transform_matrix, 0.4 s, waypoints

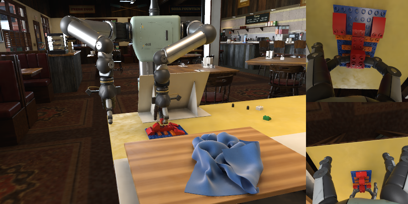R 549 -289 122, 0 0 -100, -100 -8 0, 126, tips 0 -76 145, 23 102 129, 0 73 147, -23 102 129. L 516 -35 57, 0 1 -100, 100 9 0, 26, tips 0 23 128, 23 -87 141, 0 -20 130, -23 -78 145. Base. Camera 1564 -204 450, -96 11 -26, 12 99 -3
right matrix: 0.084 -0.996 0.000 0.549 -0.996 -0.084 0.001 -0.289 -0.001 0.000 -1.000 0.122; gripper: 0.126; thumb: 0.000 -0.076 0.145; index: 0.023 0.102 0.129; middle: 0.000 0.073 0.147; ring: -0.023 0.102 0.129
left matrix: -0.090 0.996 0.003 0.516 0.996 0.090 0.007 -0.035 0.007 0.004 -1.000 0.057; gripper: 0.026; thumb: 0.000 0.023 0.128; index: 0.023 -0.087 0.141; middle: 0.000 -0.020 0.130; ring: -0.023 -0.078 0.145
base: 0.000 0.000 0.000

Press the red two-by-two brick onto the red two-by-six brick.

right matrix: 0.084 -0.996 0.000 0.549 -0.996 -0.084 -0.001 -0.289 0.001 0.000 -1.000 0.122; thumb: 0.000 -0.075 0.145; middle: 0.000 0.074 0.147
left matrix: -0.081 0.997 -0.008 0.516 0.997 0.081 0.008 -0.039 0.009 -0.007 -1.000 0.047; gripper: 0.011; thumb: 0.000 0.014 0.124; middle: 0.000 -0.006 0.123
